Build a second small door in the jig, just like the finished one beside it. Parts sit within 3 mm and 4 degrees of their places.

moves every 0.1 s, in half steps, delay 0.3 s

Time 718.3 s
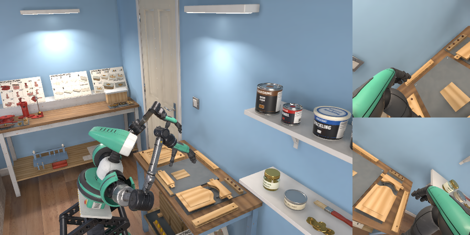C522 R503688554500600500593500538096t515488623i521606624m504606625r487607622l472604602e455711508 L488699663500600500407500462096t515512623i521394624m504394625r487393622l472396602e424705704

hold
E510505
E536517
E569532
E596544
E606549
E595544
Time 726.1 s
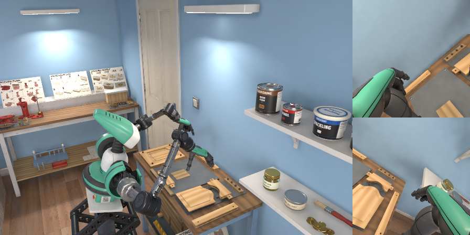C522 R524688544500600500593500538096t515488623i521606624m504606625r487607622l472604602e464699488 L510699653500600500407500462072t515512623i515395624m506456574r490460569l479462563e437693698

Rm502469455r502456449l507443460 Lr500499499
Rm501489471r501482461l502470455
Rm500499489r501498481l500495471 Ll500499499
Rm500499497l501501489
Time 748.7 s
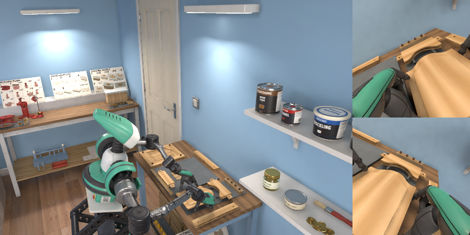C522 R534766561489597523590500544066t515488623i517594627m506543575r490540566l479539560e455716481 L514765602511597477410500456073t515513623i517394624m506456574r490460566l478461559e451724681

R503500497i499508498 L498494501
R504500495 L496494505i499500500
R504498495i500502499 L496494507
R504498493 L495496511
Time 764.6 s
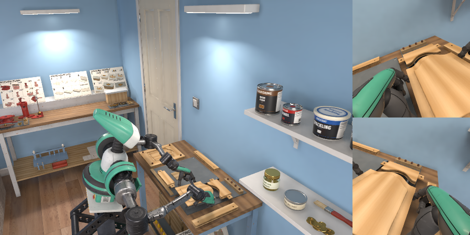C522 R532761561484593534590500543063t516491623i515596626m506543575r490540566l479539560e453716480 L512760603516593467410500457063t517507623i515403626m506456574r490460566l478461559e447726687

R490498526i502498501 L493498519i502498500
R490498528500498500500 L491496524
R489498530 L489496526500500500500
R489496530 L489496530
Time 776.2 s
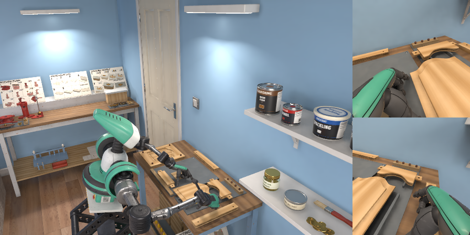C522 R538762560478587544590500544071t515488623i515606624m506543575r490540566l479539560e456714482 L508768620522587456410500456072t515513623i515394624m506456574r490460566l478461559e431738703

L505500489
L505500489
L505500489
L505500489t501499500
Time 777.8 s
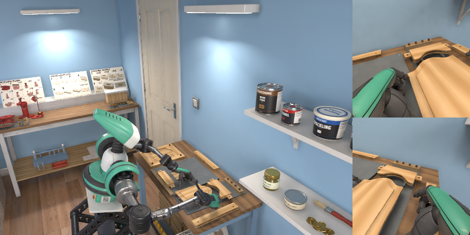C522 R538762560478587544590500544071t515488623i516606624m506543575r490540566l479539560e456714482 L512768612522587456410500456072t515512623i515394624m506456574r490460566l478461559e437739696

L505500489t502496500
L505500489t502496501e508496494
L505500489t503497501
L506502487
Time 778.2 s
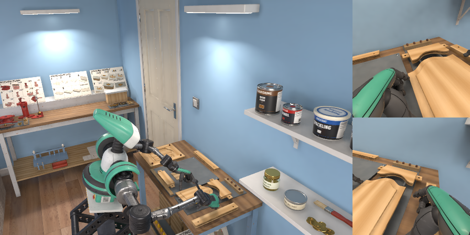C522 R538762560478587544590500544071t515488623i515606624m506543575r490540566l479539560e456714482 L514768609522587456410500456071t516512622i515395624m506456574r490460566l478461559e439739694

L505502489t501498500
L504502493t500498500i501498499
Li501497499
L501500496t500498501
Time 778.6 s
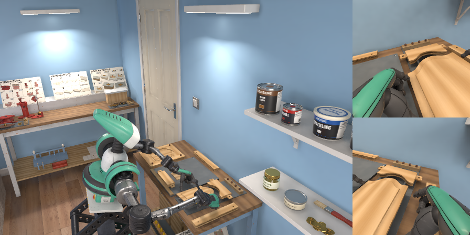C522 R538762560478587544590500544071t515488623i515606624m506543575r490540566l479539560e456715482 L514768607522587456410500456069t517510623i515396624m506456574r490460566l478461559e441738692

hold
Li500497499
Lt500499500
hold
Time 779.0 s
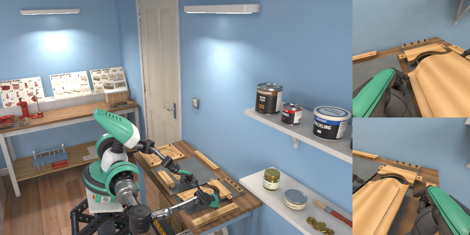C522 R538762560478587544590500544071t515488623i515606624m506543575r490540566l479539560e456715482 L515768606522587456410500456068t516509623i516395624m506456574r490460566l478461559e441739691

L500500500
R498502499 L500498500i500501500
R498504501 L500494500i500502501
R498506501 L500490500
R499506502 L500490500t501499500
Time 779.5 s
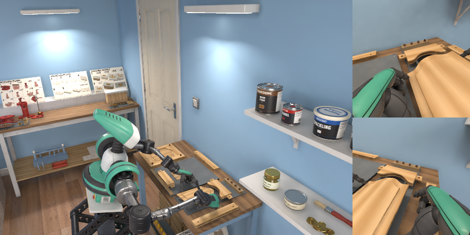C522 R538762560478587544590500544071t515488623i515606624m506543575r490540566l479539560e456715482 L515768606522587456410500456069t515509623i515392623m506456574r490460566l478461559e441739691

R499504502 L500490500
R498504499 L500492500
R498504499 L500492500
R498506501 L498494501i500501500
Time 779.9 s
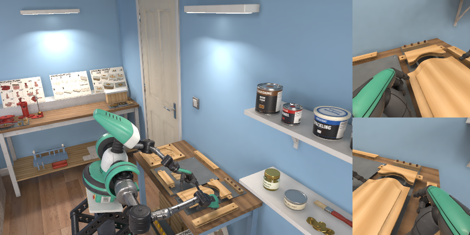C522 R537763560478587544590500544071t515488623i515606624m506543575r490540566l479539560e456715482 L515766606522587456410500456069t515509623i515394623m506456574r490460566l478461559e441738691

R498506501 L496496505t499501500
R498504501 L495498509t499503501
R498504499 L494500507t499504500i500499500
R498506499 L495502505
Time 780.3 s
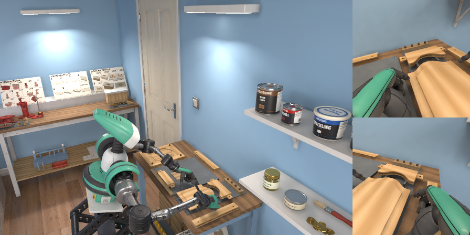C522 R537764561478587544590500544071t515488623i516606624m506543575r490540566l479539560e456715482 L515765607522587456410500456068t516508623i515395624m506456574r490460566l478461559e442737692

R498506499 L497504503
R498504501 L498506501
R498504501 L498508499
R498504501 L498510499
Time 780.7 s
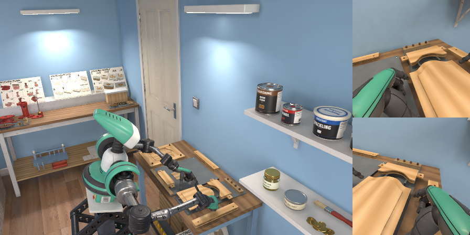C522 R537766561478587544590500544071t515488623i515606624m506543575r490540566l479539560e456715481 L514765608522587456410500456072t515512623i515394624m506456574r490460566l478461559e440738693

R499506502 L498510499e497500503
R499506502 L498510499
hold
R498500499
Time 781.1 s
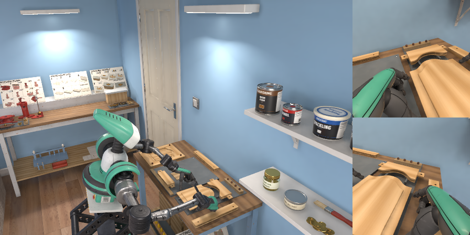C522 R536767561478587544590500544071t515488623i516606624m506543575r490540566l479539560e456715481 L513766608522587456410500456072t515512623i515394624m506456574r490460566l478461559e440739693

hold
hold
hold
L500500500
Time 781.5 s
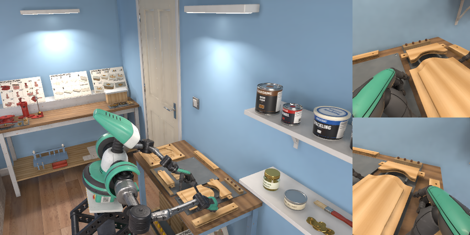C522 R536768561478587544590500544071t515488623i515606624m506543575r490540566l479539560e456715482 L513768608522587456410500456072t515512623i515394624m506456574r490460566l478461559e440739693

hold
R500500500 L501500498
R500502500 L501500496
R499506502 L502502494
R499506502 L502502492
R499506504 L504502493
R499506504 L504502495
R498504506 L503504497
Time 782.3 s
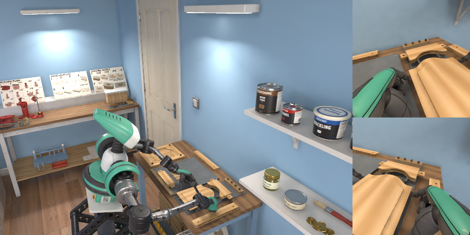C522 R536768561478587544590500544071t515488623i516606624m506543575r490540566l479539560e456715482 L514768607522587456410500456072t515512623i515394624m506456574r490460566l478461559e440739693

R496504505 L504506495
R496504505 L504508495
R496502505 L502506494
L501504496t500499500
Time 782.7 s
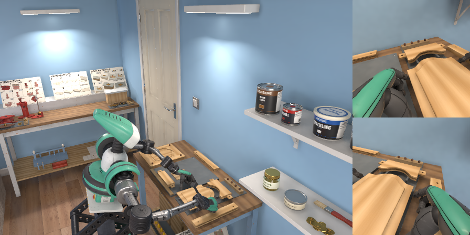C522 R536769562478587544590500544071t515488623i515606624m506543575r490540566l479539560e457715482 L514768606522587456410500456073t515513623i515394624m506456574r490460566l478461559e441739691

R497500503 L501502498t500499500
Lt500499500
Rt501500500
hold
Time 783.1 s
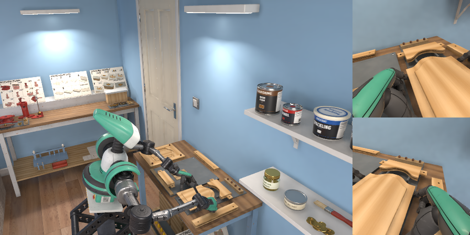C522 R535770563478587544590500544071t515488623i515606624m506543575r490540566l479539560e457715482 L515770605522587456410500456072t515512623i515394624m506456574r490460566l478461559e441740690

hold
Lt500501500
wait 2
Rt501501500
Rt501503500
Rt501504500
Rt501504501i500499500
Lt500499500
Rt500503501
hold
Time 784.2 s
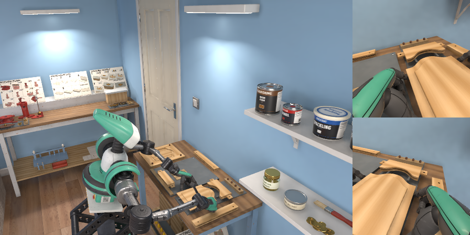C522 R535770563478587544590500544070t516490622i515606624m506543575r490540566l479539560e457715482 L515770605522587456410500456072t515512623i515394624m506456574r490460566l478461559e441740690

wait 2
Lt500500499
Rt499503501
Lt500498500
Lt500499501
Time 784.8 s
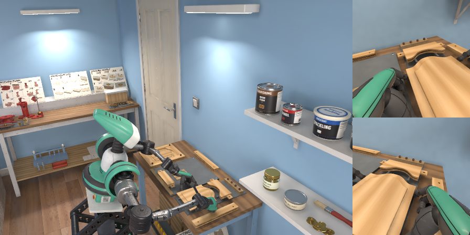C522 R535770563478587544590500544069t516491623i515606623m506543575r490540566l479539560e457715482 L515770605522587456410500456071t515512623i515394624m506456574r490460566l478461559e441740690

Lt500500501
Rt499502500i499497500
Ri499496501
Ri500495501 Lt500501500i499500500
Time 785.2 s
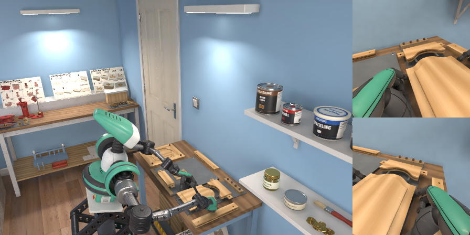C522 R535770563478587544590500544069t516491623i515606623m506543575r490540566l479539560e457715482 L515770605522587456410500455070t515511623i515394624m506456574r490460566l478461559e441740690

Ri500495502
Ri501494502 Lt500501500
Ri501494502 Li501500500
Ri501494502
Ri500494501 L500500500
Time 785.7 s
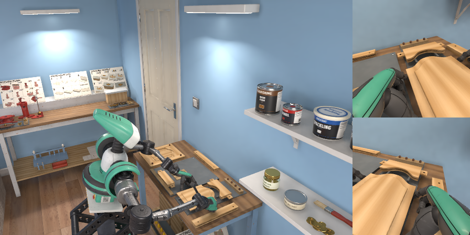C522 R535770563478587544590500544066t515491623i515602624m506543575r490540566l479539560e457715482 L515770605522587456410500456072t515512623i514394624m506456574r490460566l478461559e441740690

Ri500494501
hold
R498502501t501501500 L501498498
hold
R498500501i500495501
R495500503 L500496500
Ri500495501
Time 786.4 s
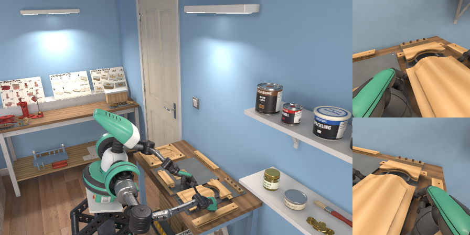C522 R535770563479587544590500544063t515492623i516598625m506543575r490540566l479539560e457715482 L515770605522587456410500456072t515513623i515395624m506456574r490460566l478461559e441740690

R497498503i500495501 L501496498
Ri500494501
R497498503t502500500 L501496498
R496500505i501495501
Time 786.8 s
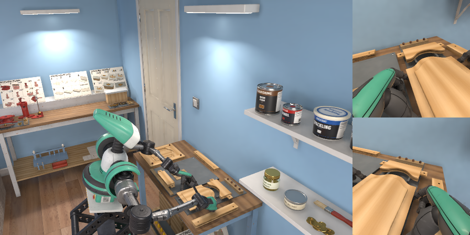C522 R535769563479587544590500544062t515493623i515597626m506543575r490540566l479539560e456715482 L515770605522587456410500456072t514512623i515394624m506456574r490460566l478461559e441740690

R496500505t503500500 Lt502500500
Ri502496501 L501496498
R496500505 Lt503500500
Rt504500501
R496500505502498501500
